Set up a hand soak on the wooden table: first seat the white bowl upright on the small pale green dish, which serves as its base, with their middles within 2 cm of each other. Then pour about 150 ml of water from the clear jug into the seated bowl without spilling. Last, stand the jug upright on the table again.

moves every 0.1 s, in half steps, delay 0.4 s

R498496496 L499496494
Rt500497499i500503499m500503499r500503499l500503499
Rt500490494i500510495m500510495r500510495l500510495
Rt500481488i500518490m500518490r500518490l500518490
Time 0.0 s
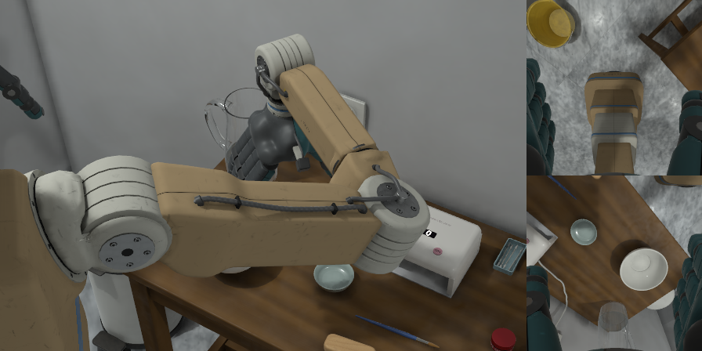C544 R503769514500600500402500478156t500404681i543593684m514593684r486593684l457593684e532710436 L367747542500600500598500522156t500597680i543407683m514407683r486407683l457407683e350710465

Rt500478484i500521486m500521486r500521486l500521486
Rt500484487i500519486m500519486r500519486l500519486
Rt500486488i500512491m500512491r500512491l500512491
hold
Rt500494495
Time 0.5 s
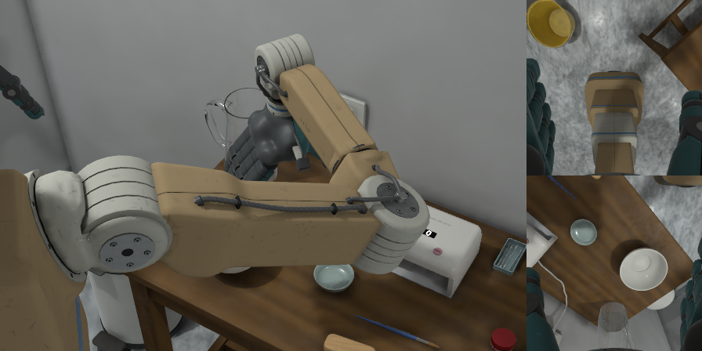C544 R503769514500600499402500478156t500393674i543606677m514606677r486606677l457606677e531711436 L367747542500600500598500522156t500597680i543407683m514407683r486407683l457407683e350710465

Rt500500499i500498501m500498501r500498501l500498501
R498496499500502500500t500500499i500499500m500499500r500499500l500499500
R496496500500504500500t500501500i500499500m500499500r500499500l500499500
R488496504500508500500t500501501i500499500m500499500r500499500l500499500
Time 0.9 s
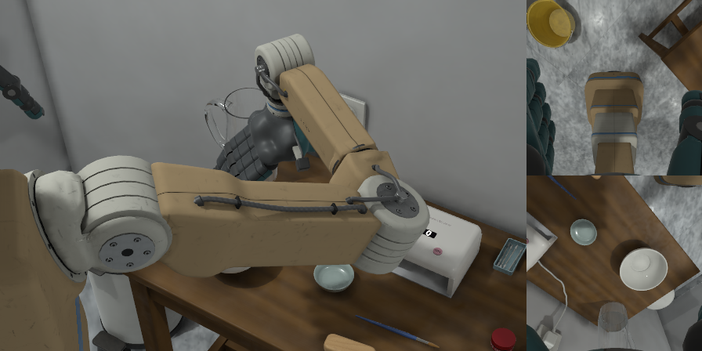C544 R503769514500600499402500478156t500379663i543620666m514620666r486620666l457620666e531711436 L367747542500600500598500522156t500597680i543407683m514407683r486407683l457407683e350710465

R481496512501512498500t500501501i500499500m500499500r500499500l500499500
R472496518501518498500
R468496520500520500500t500501501i500499500m500499500r500499500l500499500
R466496524500524500500t500502502 L498498496
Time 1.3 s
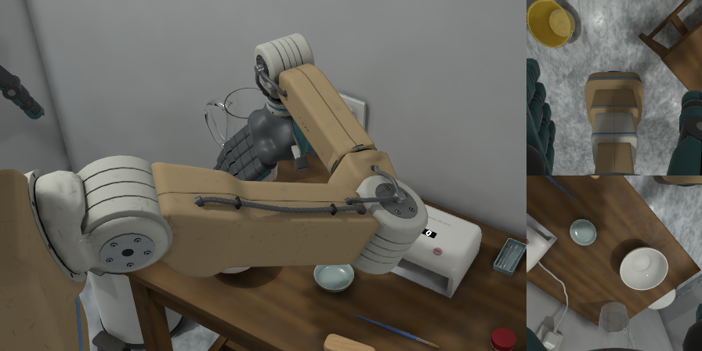C544 R502769514500600499402500481156t500379662i543618668m514618668r486618668l457618668e531711437 L367747542500600500598500522156t500597680i543407683m514407683r486407683l457407683e350710465

R464496527500526500500t500500501i500499500m500499500r500499500l500499500
R460496529500528500500t500501500
R457496530503530499500t500503502i500499501m500499501r500499501l500499501
R456496532503530499500t500502502i500501500m500501500r500501500l500501500
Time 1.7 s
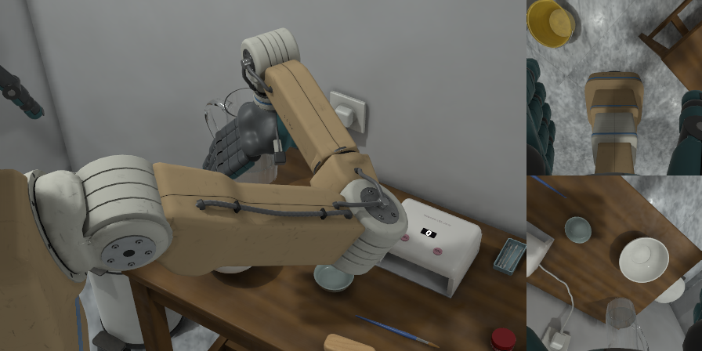C544 R497769519500600499400500494156t500380663i543615669m514615669r486615669l457615669e525717442 L367747542500600500598500522156t500597680i543407683m514407683r486407683l457407683e350710465

R456496532500530500500t500504503i500500501m500500501r500500501l500500501
R456496532500530500500t500501501i500499501m500499501r500499501l500499501
R457496530501528498500t500501501
R462496526501526498500t500504503i500497502m500497502r500497502l500497502
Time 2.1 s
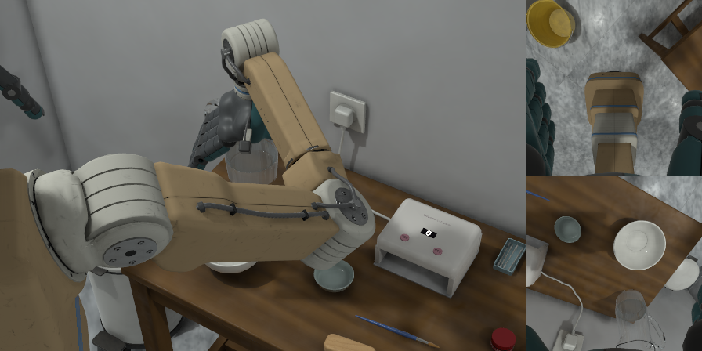C544 R488769526500600500401500516156t500382664i543613670m514613670r486613670l457613670e516724450 L367747542500600500598500522156t500597680i543407683m514407683r486407683l457407683e350710465

R466496524502524501500t500501502
R471496520502520501500t500504503i500497502m500497502r500497502l500497502
R476496516501516498500t500502502i500497502m500497502r500497502l500497502
R481496512501512498500t500504503
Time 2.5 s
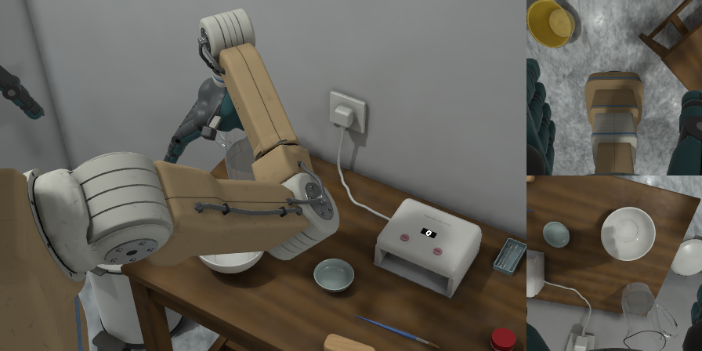C544 R480769533500600499406500535156t500383666i543613671m514613671r486613671l457613671e504729458 L367747542500600500598500522156t500597680i543407683m514407683r486407683l457407683e350710465

R487496506502510501500
R492496502t500506504i500497502m500497502r500497502l500497502
R497496498t500501501i500499500m500499500r500499500l500499500
hold
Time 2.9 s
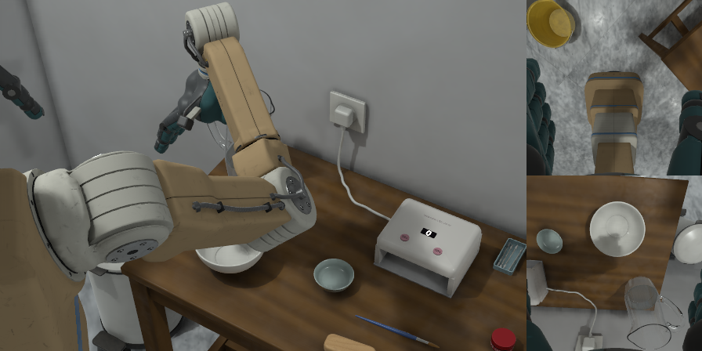C544 R474769538500600499413500550156t500386668i543610673m514610673r486610673l457610673e497731463 L367747542500600500598500522156t500597680i543407683m514407683r486407683l457407683e350710465

hold
Ri500501500m500501500r500501500l500501500
hold
R498494496
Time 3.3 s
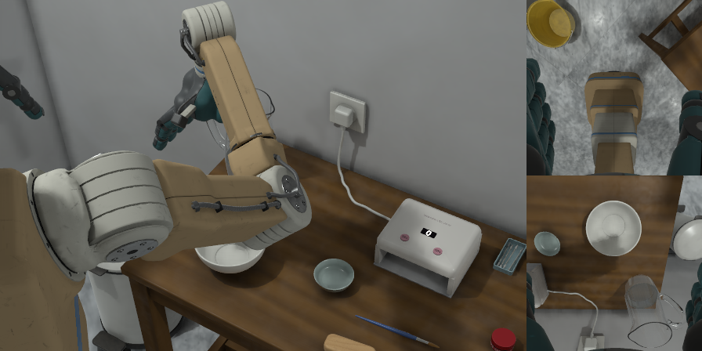C544 R473769540500600500416500554156t500389671i543607674m514607674r486607674l457607674e495731464 L367747542500600500598500522156t500597680i543407683m514407683r486407683l457407683e350710465

R499492494
R499492494
hold
hold
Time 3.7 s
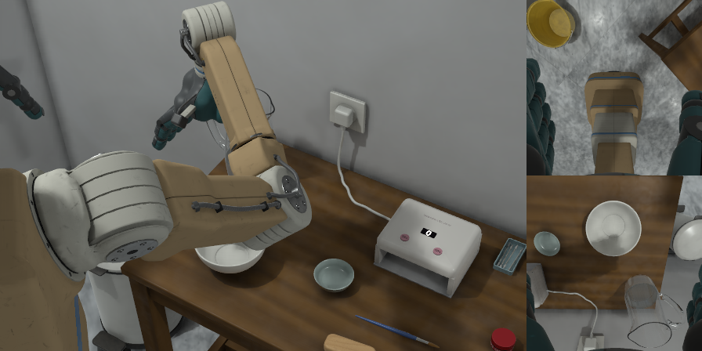C544 R473769540500600500416500554156t500388671i543608674m514608674r486608674l457608674e495731464 L367747542500600500598500522156t500597680i543407683m514407683r486407683l457407683e350710465

R498496496
R498500496 L498500496
R496510495e489514510 L498510496e497500508
R498522496e489528510 L498524496e497516508
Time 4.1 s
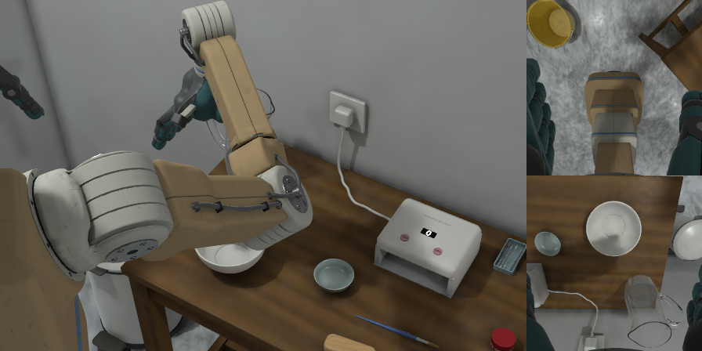C544 R473769539500600500416500554156t500388671i543608674m514608674r486608674l457608674e495731464 L367747542500600500598500522156t500597680i543407683m514407683r486407683l457407683e350710465

R498536496e491538511 L499538494e498528506
R498544499e490542508 L499544497e498530506
R499550497e490546505 L499552497e500534504
R500546496e490544505 L499550494e500534504
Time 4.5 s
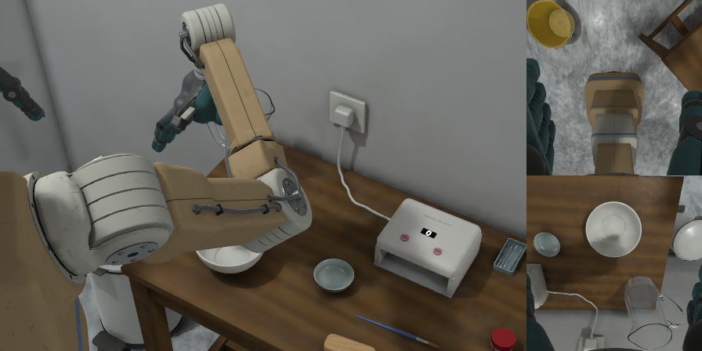C544 R472770539500600500416500554156t500388671i543608674m514608674r486608674l457608674e495732464 L367748542500600500598500522156t500597680i543407683m514407683r486407683l457407683e350711465

R498538496e490540508 L499538494e498530506
R498534496e492538509 L498534496e497528508
R499536497e492540509 L498538496e497528508
R499538497e492540509 L498542496e497530508
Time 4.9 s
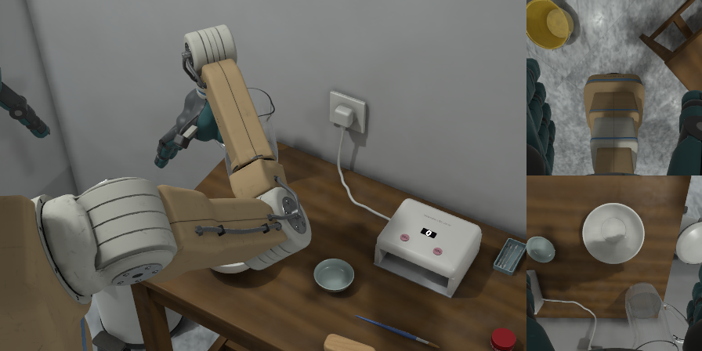C544 R472782539500600500416500554156t500388671i543608674m514608674r486608674l457608674e495742464 L367761542500600499598500522156t500597680i543407683m514407683r486407683l457407683e350720465

R499538497e492540509 L499542494e497530508
R499536497e492538509 L499540494e497528508
R499534497e492538509 L499540494e497526508
R498532496e492536509 L499538494498500499500e499526509
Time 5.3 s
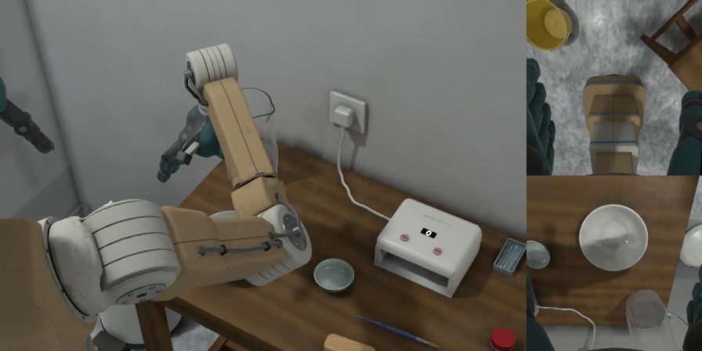C544 R472791539500600500416500554156t500388671i543608674m514608674r486608674l457608674e495751464 L367770542500600500598500522156t500597680i543407683m514407683r486407683l457407683e350730465

R498534496e492538509 L499540494e498526511
R499534497e494538510 L498540496e499528509
R499532497e494538510 L498538496e499530509
R499524497e494536513 L498530496e498526511
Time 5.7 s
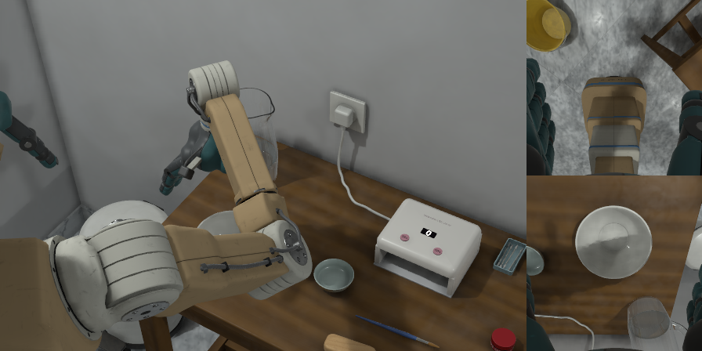C544 R472798539500600500416500554156t500388671i543608674m514608674r486608674l457608674e495759464 L367778542500600499598500522156t500597680i543407683m514407683r486407683l457407683e350739465

R499514497e494524513 L498516496e498514511
hold
R499494497
hold
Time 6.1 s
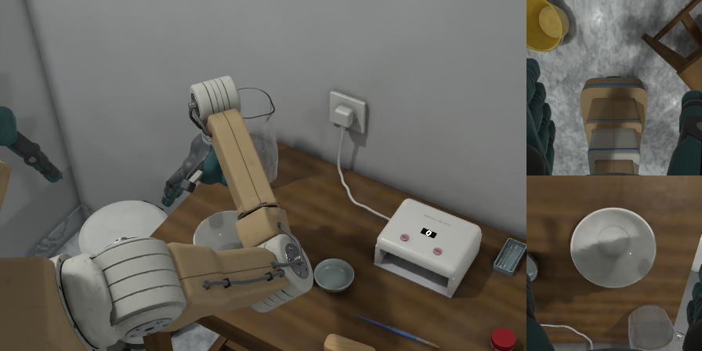C544 R472807539500600500416500554156t500388671i543608674m514608674r486608674l457608674e495768464 L367788542500600498598500522156t500597680i543407683m514407683r486407683l457407683e350748465

hold
L500500496
R499500497t500502501i500499501m500499501r500499501l500499501
R499502497
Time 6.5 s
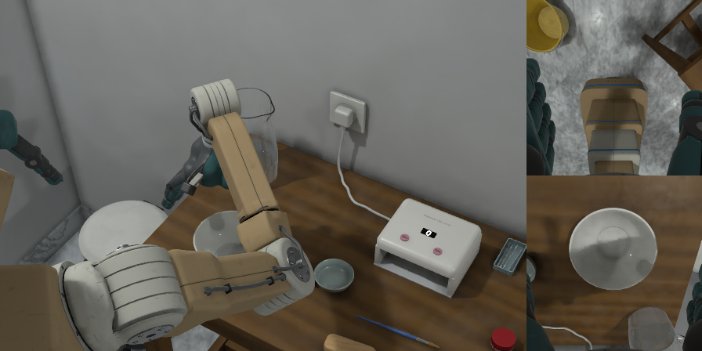C544 R472808539500600500416500554156t500388671i543608674m514608674r486608674l457608674e496771465 L367789542500600499598500522156t500597680i543407683m514407683r486407683l457407683e350751466

R499508497t500503501
R499512497t500504503i500498501m500498501r500498501l500498501
R498518499t500499500
R497524498t500501500i500498501m500498501r500498501l500498501
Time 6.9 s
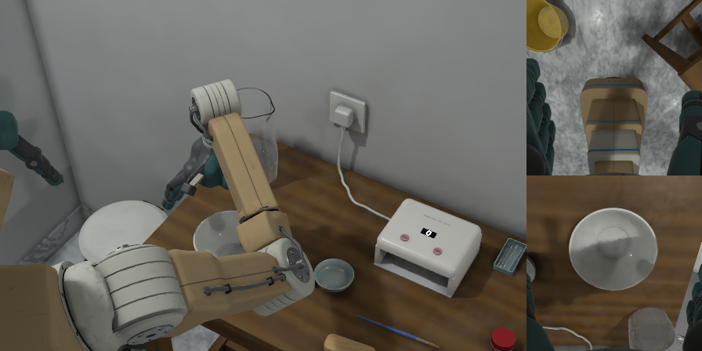C544 R472809539500600500416500554156t500389671i543608674m514608674r486608674l457608674e496771465 L367790542500600499598500522156t500597680i543407683m514407683r486407683l457407683e350751466

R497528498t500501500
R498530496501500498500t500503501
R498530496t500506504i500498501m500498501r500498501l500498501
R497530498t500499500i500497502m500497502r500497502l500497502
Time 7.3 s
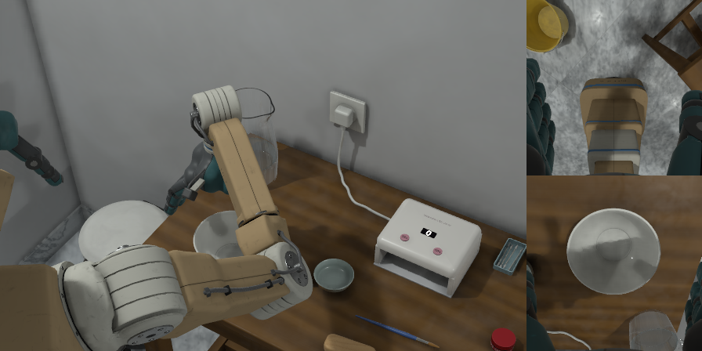C544 R472812539500600500416500554156t500391673i543607675m514607675r486607675l457607675e495772464 L367790542500600499598500522156t500597680i543407683m514407683r486407683l457407683e350752466

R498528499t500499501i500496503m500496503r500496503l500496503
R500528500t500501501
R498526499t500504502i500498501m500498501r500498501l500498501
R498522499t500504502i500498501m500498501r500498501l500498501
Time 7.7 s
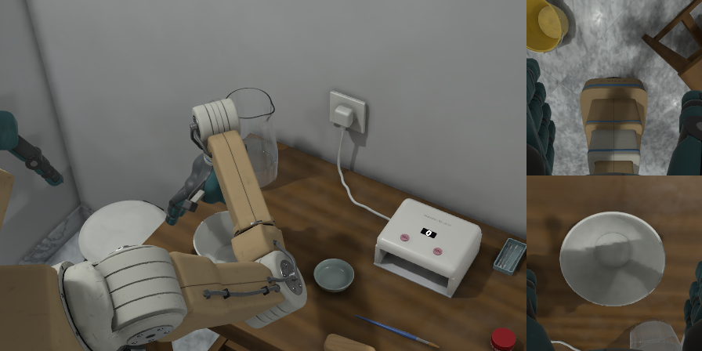C544 R472820539500600500416500554156t500394674i543605676m514605676r486605676l457605676e493775462 L367790542500600499598500522156t500597680i543407683m514407683r486407683l457407683e350752466

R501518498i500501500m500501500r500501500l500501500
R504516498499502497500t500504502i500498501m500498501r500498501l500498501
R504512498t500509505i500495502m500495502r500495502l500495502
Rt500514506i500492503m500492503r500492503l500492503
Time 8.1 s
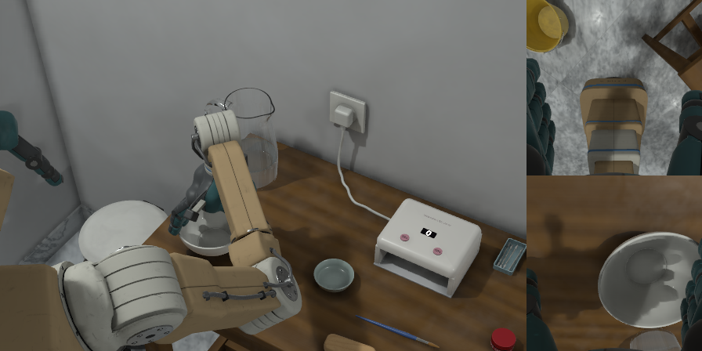C544 R472826540500600500416500554156t500395675i543602678m514602678r486602678l457602678e491777461 L367790542500600499598500522156t500597680i543407683m514407683r486407683l457407683e350752466

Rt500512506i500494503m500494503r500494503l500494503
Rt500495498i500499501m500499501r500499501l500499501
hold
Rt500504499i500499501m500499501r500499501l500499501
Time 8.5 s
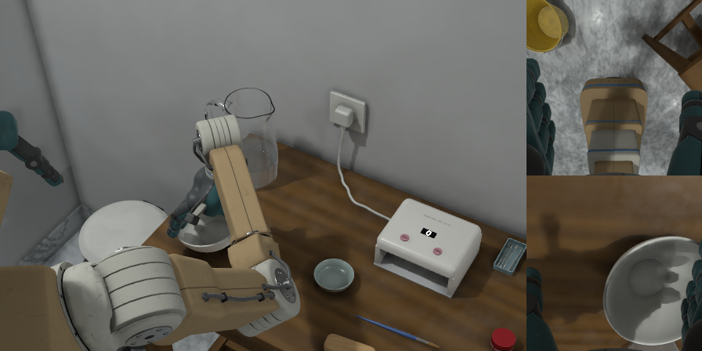C544 R471829540498600500415498553156t500400678i543602678m514602678r486602678l457602678e490778460 L367790542500600499598500522156t500597680i543407683m514407683r486407683l457407683e350751466

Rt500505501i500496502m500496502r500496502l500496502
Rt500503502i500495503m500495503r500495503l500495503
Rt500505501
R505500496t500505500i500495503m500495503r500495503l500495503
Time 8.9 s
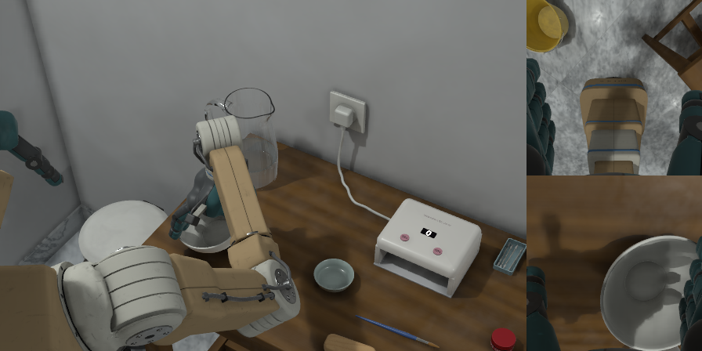C544 R471829540499600500415499553156t500401679i543600679m514600679r486600679l457600679e490778460 L367790542500600499598500522156t500597680i543407683m514407683r486407683l457407683e350751466

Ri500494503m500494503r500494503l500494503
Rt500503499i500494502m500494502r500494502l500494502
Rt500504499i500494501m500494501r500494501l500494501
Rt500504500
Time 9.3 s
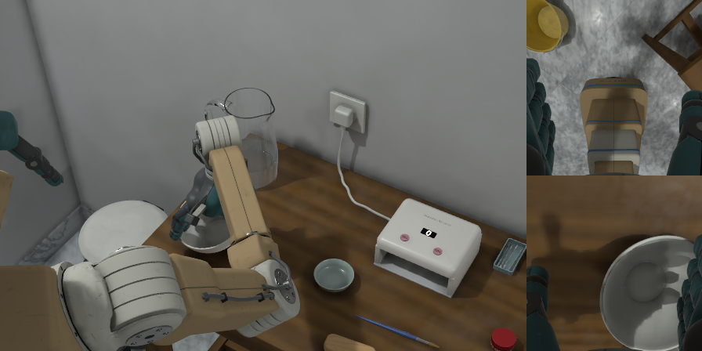C544 R471829540499600500415499553156t500407681i543598681m514598681r486598681l457598681e490778460 L367790542500600499598500522156t500597680i543407683m514407683r486407683l457407683e350751466

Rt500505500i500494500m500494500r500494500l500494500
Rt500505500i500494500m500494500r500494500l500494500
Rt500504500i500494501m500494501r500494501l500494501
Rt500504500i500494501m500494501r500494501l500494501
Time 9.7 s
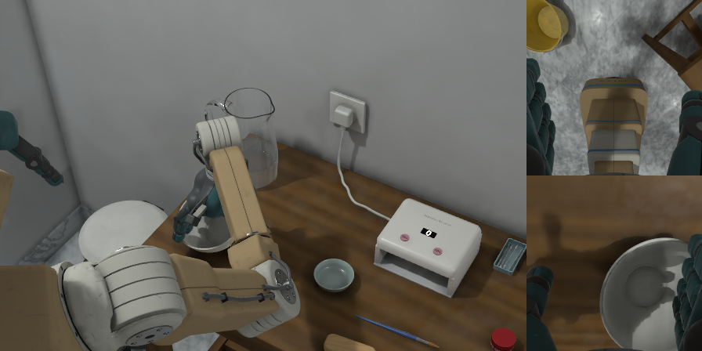C544 R472829540499600500415499553155t500412680i543593683m514593683r486593683l457593683e490778460 L367790542500600499598500522156t500597680i543407683m514407683r486407683l457407683e350751466

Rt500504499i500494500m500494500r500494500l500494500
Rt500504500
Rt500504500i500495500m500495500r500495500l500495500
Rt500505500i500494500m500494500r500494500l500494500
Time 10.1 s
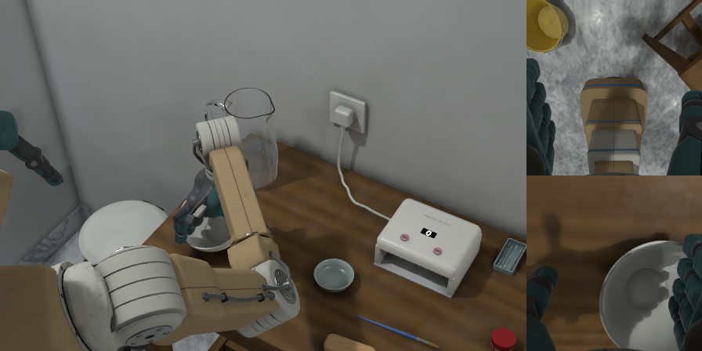C544 R472829540499600500415499553143t500418681i543587683m514587683r486587683l457587683e490778460 L367790542500600499598500522156t500597680i543407683m514407683r486407683l457407683e350751466

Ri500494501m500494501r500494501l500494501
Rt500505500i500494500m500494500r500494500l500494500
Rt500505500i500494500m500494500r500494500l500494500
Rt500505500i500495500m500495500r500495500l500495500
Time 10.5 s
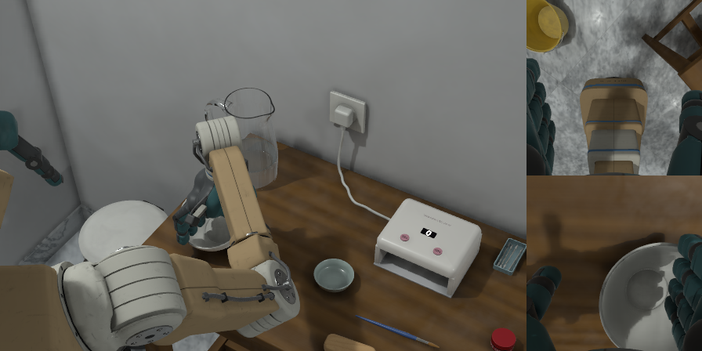C544 R472829540499600500416499553132t500422680i543581683m514581683r486581683l457581683e490778460 L367790542500600499598500522156t500597680i543407683m514407683r486407683l457407683e350751466

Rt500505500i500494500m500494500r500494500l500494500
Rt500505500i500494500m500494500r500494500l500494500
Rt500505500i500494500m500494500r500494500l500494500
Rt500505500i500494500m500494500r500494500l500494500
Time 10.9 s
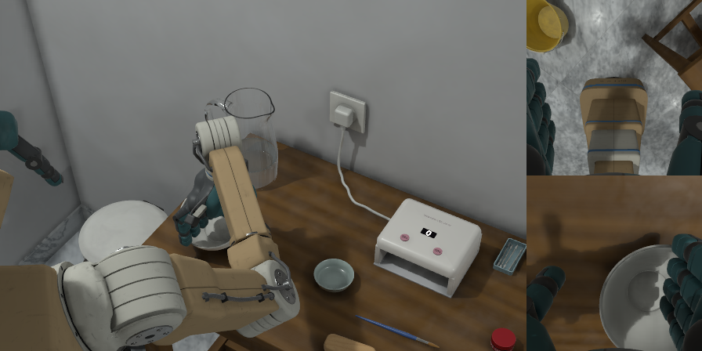C544 R472829540499600500416500554121t500427680i543574683m514574683r486574683l457574683e490778460 L367790542500600499598500522156t500597680i543407683m514407683r486407683l457407683e350751466

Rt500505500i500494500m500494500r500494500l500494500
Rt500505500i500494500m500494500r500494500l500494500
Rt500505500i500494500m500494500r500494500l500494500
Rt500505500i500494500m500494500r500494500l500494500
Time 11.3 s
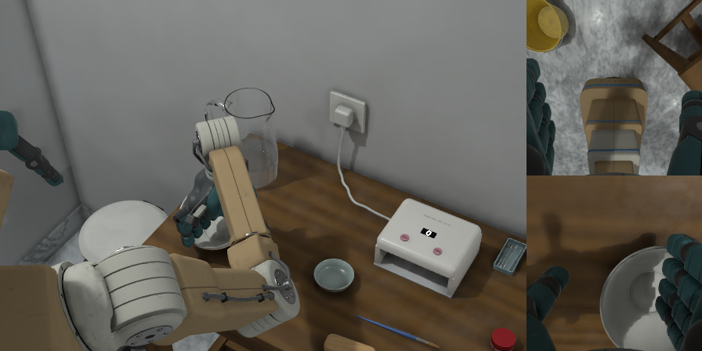C544 R472829540499600500416500554110t500432680i543568683m514568683r486568683l457568683e490778460 L367790542500600499598500522156t500597680i543407683m514407683r486407683l457407683e350751466

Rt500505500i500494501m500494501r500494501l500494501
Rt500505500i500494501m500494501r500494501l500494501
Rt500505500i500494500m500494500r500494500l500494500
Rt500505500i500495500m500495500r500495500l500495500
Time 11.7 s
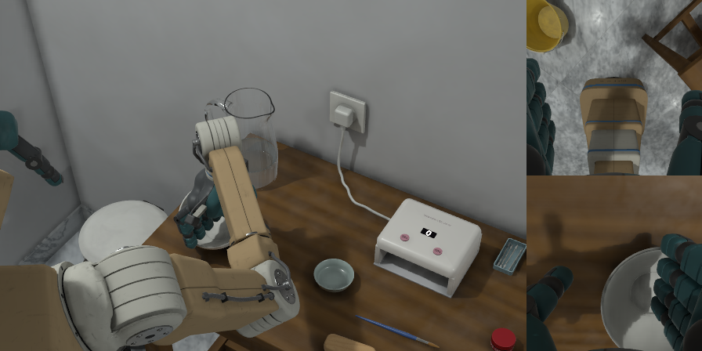C544 R472829540500600500416500554100t500436680i543562683m514562683r486562683l457562683e490778460 L367790542500600499598500522156t500597680i543407683m514407683r486407683l457407683e350751466

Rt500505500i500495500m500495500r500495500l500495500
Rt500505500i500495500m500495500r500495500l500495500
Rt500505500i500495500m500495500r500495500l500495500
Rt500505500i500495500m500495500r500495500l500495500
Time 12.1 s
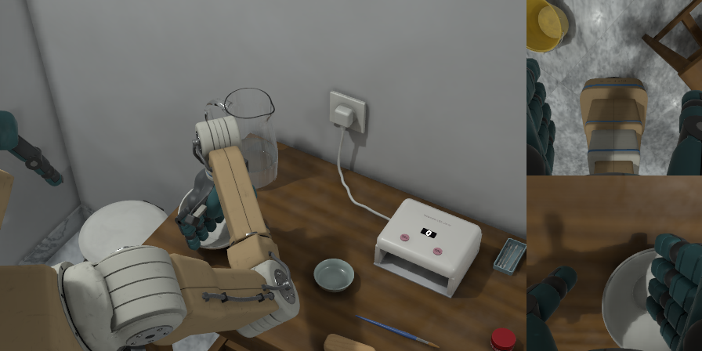C544 R472829540500600500416500554087t500442680i543554683m514554683r486554683l457554683e490778460 L367790542500600499598500522156t500597680i543407683m514407683r486407683l457407683e350751466

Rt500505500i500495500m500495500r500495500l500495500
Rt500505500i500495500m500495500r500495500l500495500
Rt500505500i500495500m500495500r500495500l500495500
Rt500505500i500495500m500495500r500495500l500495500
